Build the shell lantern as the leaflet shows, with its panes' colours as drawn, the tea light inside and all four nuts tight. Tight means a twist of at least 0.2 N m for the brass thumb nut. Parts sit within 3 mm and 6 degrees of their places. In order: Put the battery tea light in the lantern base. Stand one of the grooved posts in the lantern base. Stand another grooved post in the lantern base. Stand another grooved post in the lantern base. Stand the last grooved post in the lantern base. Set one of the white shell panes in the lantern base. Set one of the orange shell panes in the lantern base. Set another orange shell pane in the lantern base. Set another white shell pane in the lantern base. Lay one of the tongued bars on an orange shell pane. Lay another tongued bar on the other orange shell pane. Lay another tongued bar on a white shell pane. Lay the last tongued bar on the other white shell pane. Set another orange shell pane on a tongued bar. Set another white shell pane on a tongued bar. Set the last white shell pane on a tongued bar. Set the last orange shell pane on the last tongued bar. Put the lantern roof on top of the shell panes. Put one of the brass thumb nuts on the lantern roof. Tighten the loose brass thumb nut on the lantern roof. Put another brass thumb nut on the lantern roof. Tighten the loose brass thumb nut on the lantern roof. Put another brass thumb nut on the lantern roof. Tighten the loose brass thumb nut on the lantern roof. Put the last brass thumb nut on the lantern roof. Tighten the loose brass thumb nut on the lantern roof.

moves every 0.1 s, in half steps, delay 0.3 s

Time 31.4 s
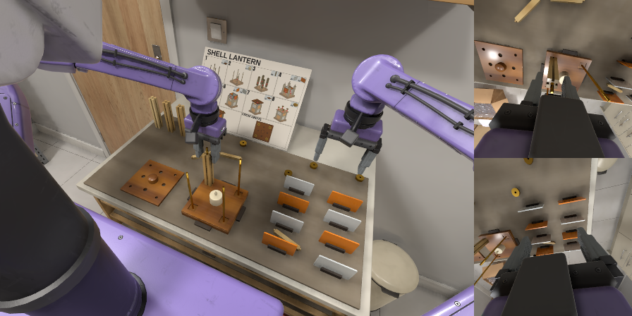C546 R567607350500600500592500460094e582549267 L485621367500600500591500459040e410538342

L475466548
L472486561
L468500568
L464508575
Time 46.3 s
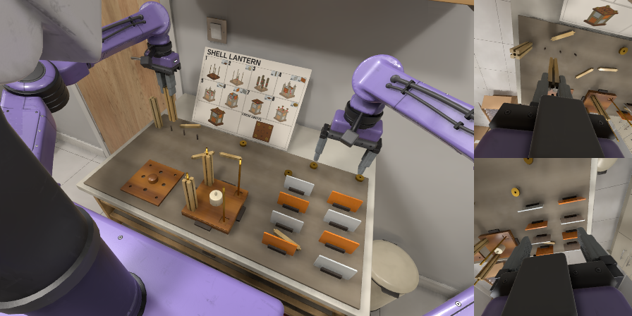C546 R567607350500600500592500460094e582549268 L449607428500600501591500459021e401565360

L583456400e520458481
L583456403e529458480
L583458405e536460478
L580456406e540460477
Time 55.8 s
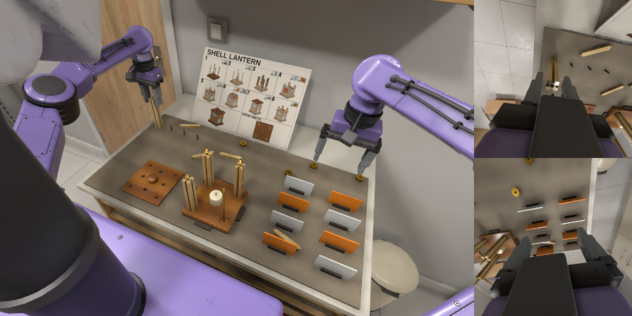C546 R567607350500600500592500460094e582549267 L427628444500600500591500458040e403576364

hold
hold
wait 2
L500496500
L500482500
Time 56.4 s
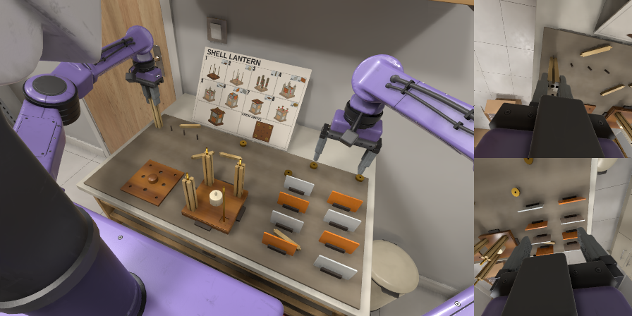C546 R567607350500600500592500460094e582549267 L427628444500600500591500458021e403576364

L499460499
L501432496
L505412488
L521416465
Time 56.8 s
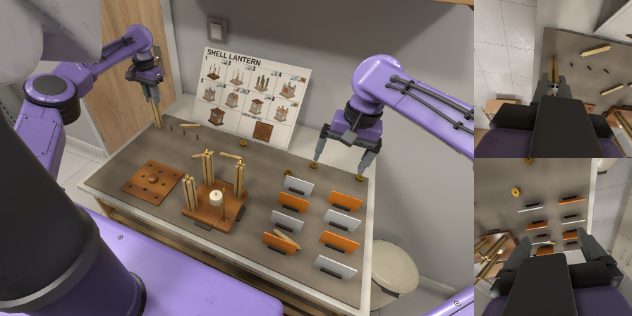C546 R567607350500600500592500460094e582549267 L427626444500600500591500458021e403576364

L537432442
L549448420e439460469
L555456407e442466469
L559458402e452470470
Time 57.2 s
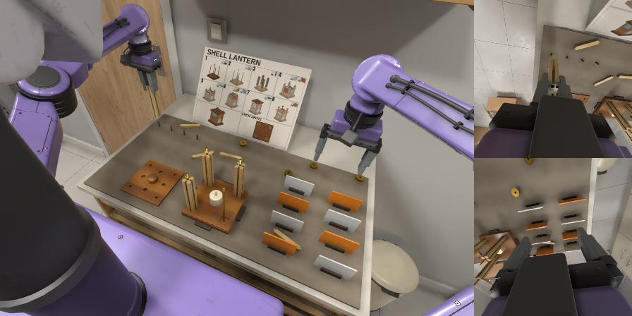C546 R567607350500600500592500460094e582549268 L430612441500600500591500458021e404570363

L562458399
L565456399
L565458399
L563458401
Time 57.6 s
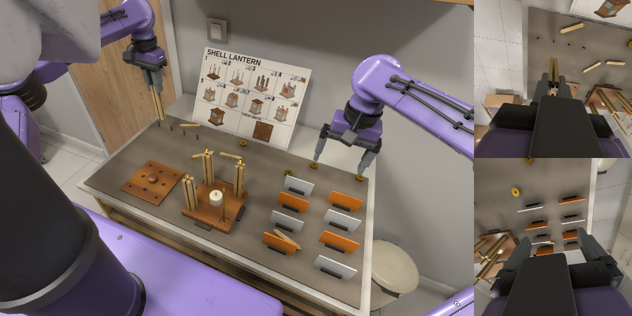C546 R567607350500600500592500460094e582549268 L439603424500600501591501458021e393563357

L562458402e497466476
L562456402e503468479
L565456402
L566456401
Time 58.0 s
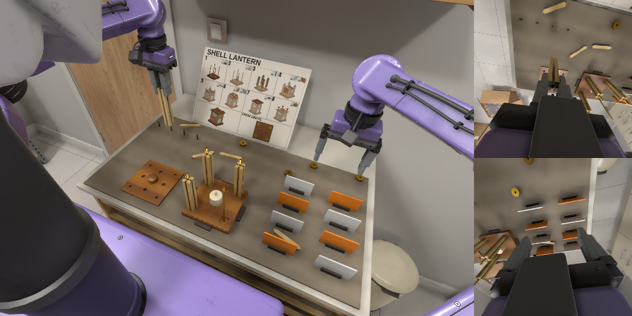C546 R567607350500600500592500460094e582549268 L451595406500600501591501458021e390556351

L566456398
L566456395e526458472
L566458395e528460472
L566466395e531462472
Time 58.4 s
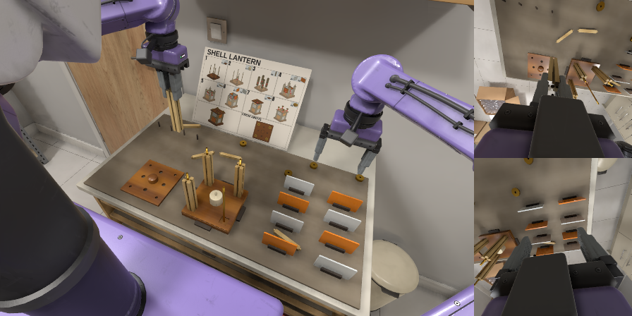C546 R567607350500600500592500460094e582549268 L463587388500600500591501458021e391549347

L567474393e534462471
L567482393e538464473
L569488392e541466473
L569494392e545468471
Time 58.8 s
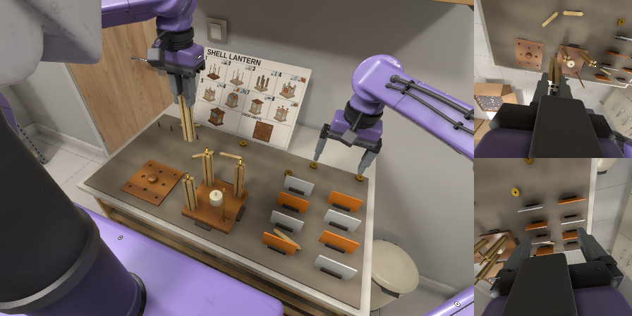C546 R567607350500600500592500460094e582549268 L474580369500600500591501459021e397541342

L569498392e548470471
L565500399499498499500e548474471
L557502411e545480474
L541510434
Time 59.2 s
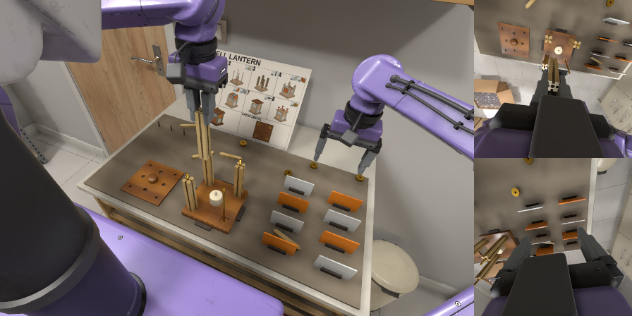C546 R567607350500600500592500460094e582549268 L487578350499600500591501459021e404535336

L525520461
L512524481
L504522496
L503514500
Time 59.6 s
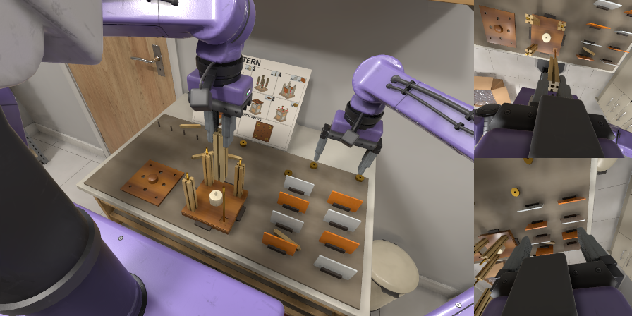C546 R567607350500600500592500460094e582549268 L496579335499600500591501459021e412531331

hold
hold
hold
hold
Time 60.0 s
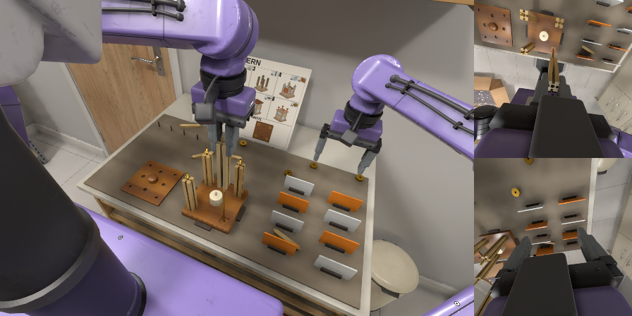C546 R567607350500600500592500460094e582549268 L497582334500600500591500459021e414531332

L497504503
L497508503
L497512503
L497514500
L497524500
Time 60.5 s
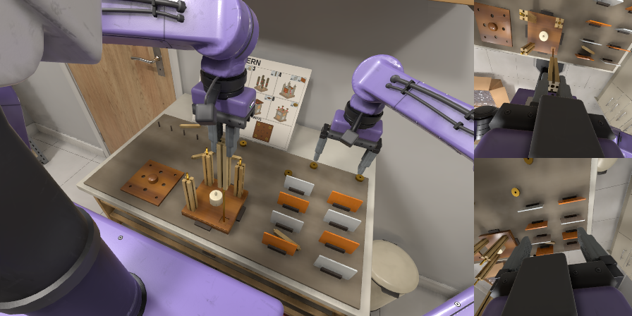C546 R567607350500600500592500460094e582549267 L497583334500600500591500459021e414531332

L497536500
L499558501e501514523
L501578501500502500500e504518528
L501594501e510520531
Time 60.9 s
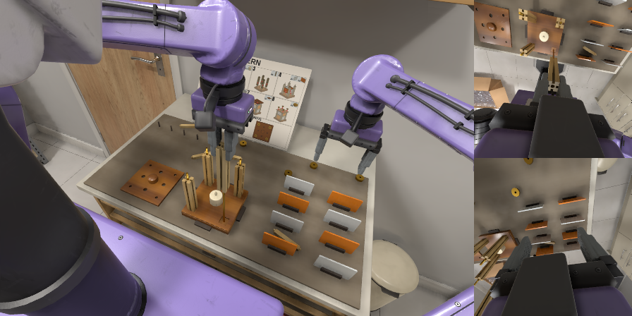C546 R567607350500600500592500460094e582549267 L497586334500600500591500459021e413531333

L503594500e514518526
L501594499e515520528
L501592499e517520526
L500580500e515518522
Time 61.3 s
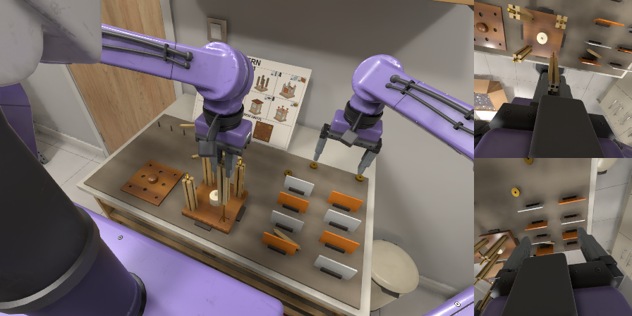C546 R567607350500600500592500460094e582549267 L497601335500600500591500459021e414534337

L500562500e513514515
L499542499e509510511
L499528499
L500514500
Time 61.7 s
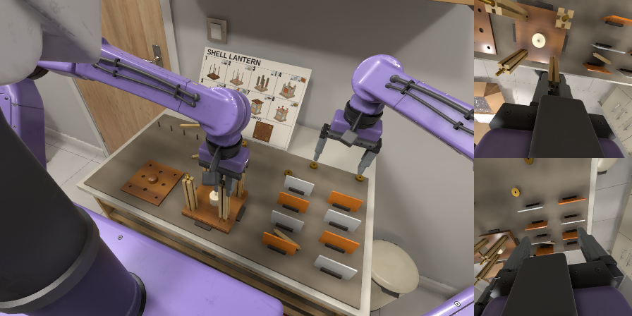C546 R567607350500600500592500460094e582549267 L497617334500600500591500459021e417538342

hold
hold
hold
L499506499500498500500
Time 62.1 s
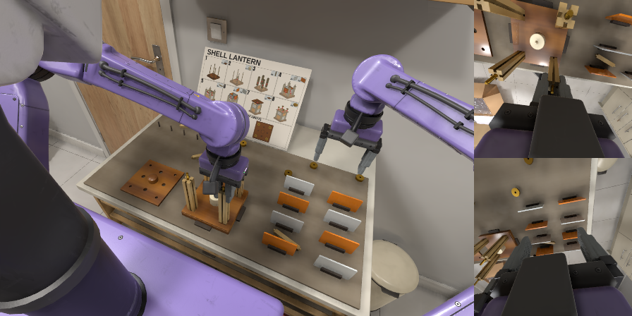C546 R567607350500600500592500460094e582549268 L497622334500600500591500459021e418539343

L497514497
hold
L500506500
hold
hold
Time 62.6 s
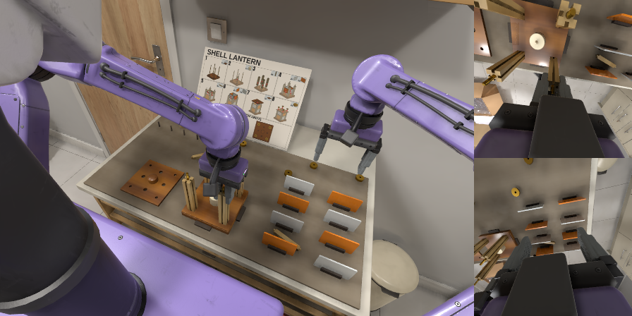C546 R567607350500600500592500460094e582549268 L497623334500600500591500459021e419539343

L500500500500500500519
hold
hold
hold
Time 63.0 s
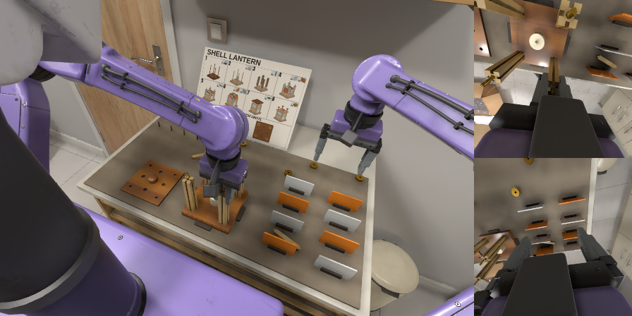C546 R567607350500600500592500460094e582549268 L497624334500600500591500459021e419539343

R499500499500498500460 L499496499
R493506496500488500460 L499480499
R485516489500474500460 L499458499
R472532480500452500470 L497428500e478486483
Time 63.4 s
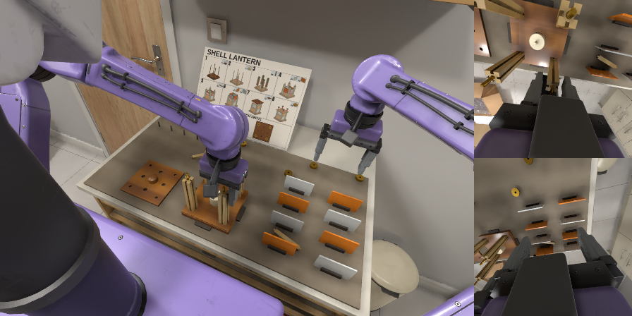C546 R567607350500600500592500460093e582549268 L497624334500600500591500459040e419539343

R462544471500432500500 L494410503e472484480
R453552465500418500500 L484422521e465490487
R450554466500412500500 L471448541e459500498
R450556466500410500500 L449476568e444514511
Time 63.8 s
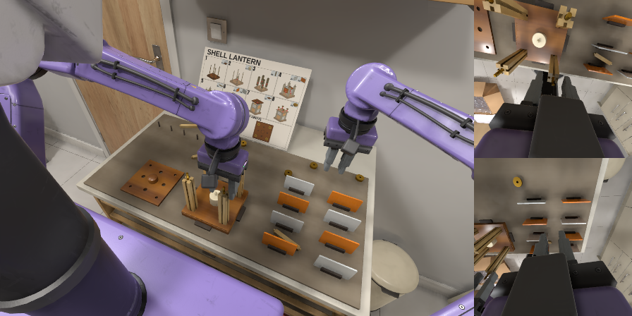C546 R564611347500600500598500480024e584550267 L497615334500600500591500459040e417537341

R450556466500410500500 L433492585e433526517
R450556466499412501500 L422498594e427532518
R450556466499412501500 L421502596e429536516
R452554467499416501500 L421502599e433538515
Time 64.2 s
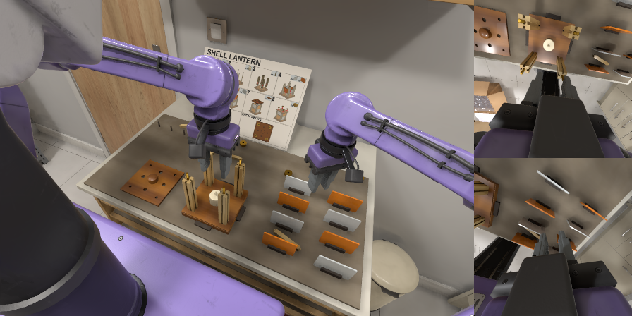C546 R555621341500600500594500535024e589557265 L490606343500600500591500459040e409537341

R456550468500422500500 L420504603e437540513
R466542478500442500500 L419504607e442540510
R478534485500462500500 L419502607e449538508
R488520492 L420502603e458536508
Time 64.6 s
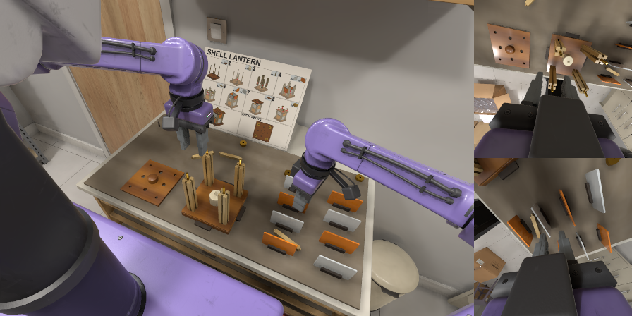C546 R546631335500600499561500579024e592564266 L476606360501600499591499459040e395544344

L423504600e465534506
L421504599e471532506
L420502600e478530507
L421502601e483526509
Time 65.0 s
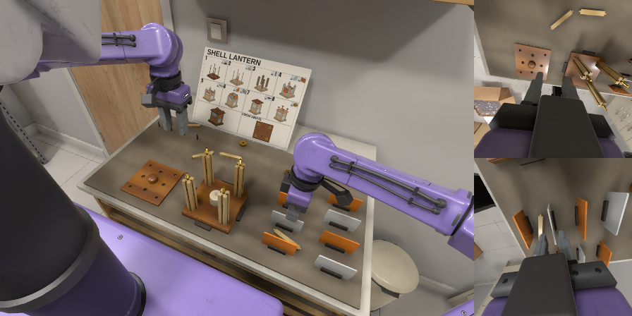C546 R542637332500600500541500591024e593568267 L461606380501600499591499459040e385551346

L425502597e492524512
L441500576
L459500552
L479500526
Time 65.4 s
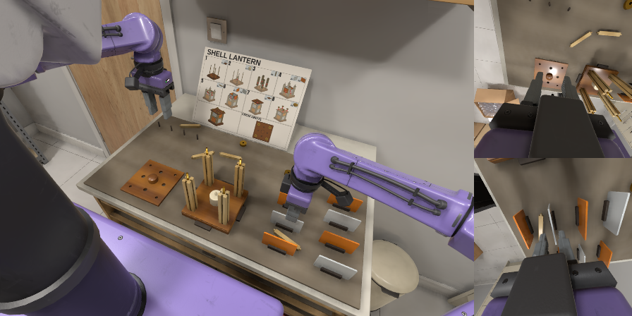C546 R542637332500600500542500591024e593568267 L447606398500600499591499459040e381557347

hold
R500500500
hold
hold
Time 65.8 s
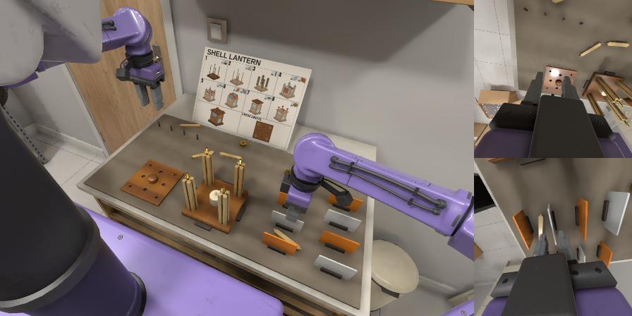C546 R542637332500600499542500591024e593568267 L440607407500600499591500459040e380559348

R500518500500498500500
R500534503
R499544501
R500540500501500501500
R500526500
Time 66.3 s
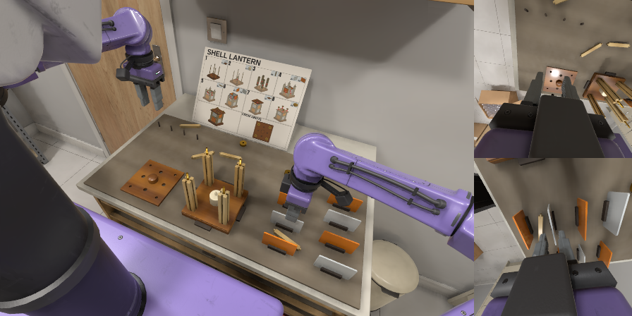C546 R542638332500600500542500591024e593568268 L440607407500600500591500459040e380559348

hold
hold
R499500499500500500476
hold
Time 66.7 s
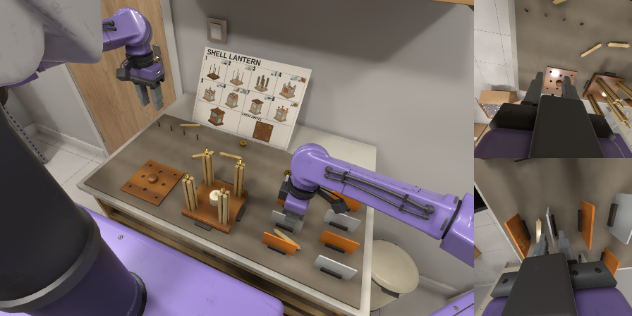C546 R542645332500600500541500591024e594571269 L440607407500600500591500459040e380559348

hold
hold
R500496500
R501480499e501500496
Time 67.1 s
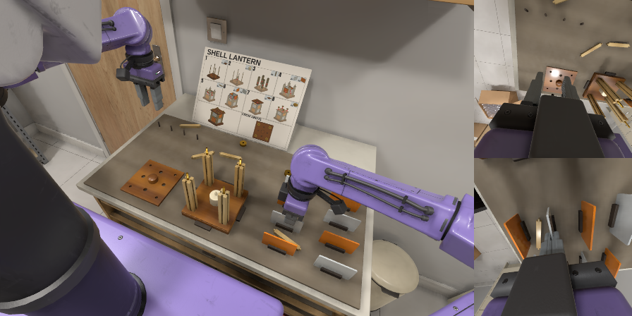C546 R542645332500600500541500591003e594571269 L440607407500600500591500459040e380559348

R499458499
R493428502500506500500
R483406506500512500500
R466398510500524500500e471442508
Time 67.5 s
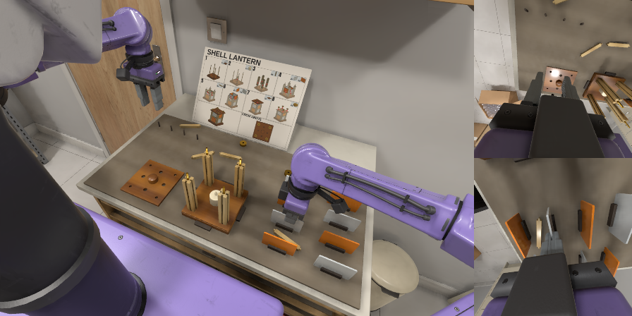C546 R542643332500600500541500591002e594571269 L440607407500600500591500459040e381559348

R450402514499534499500e461438519
R440404518499542499500
R437406524499544501500
R436404526500544503500
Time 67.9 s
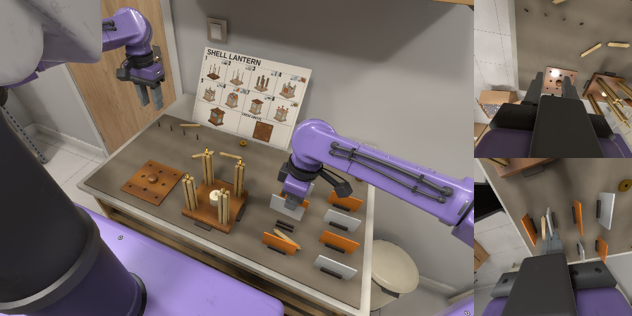C546 R538627333500600500550500587002e591563268 L440607407500600500591500459040e381559348

R437406524501544501500e437436519
R441414520500542500500e437444516
R447426519500538500500
R457448515500530500500
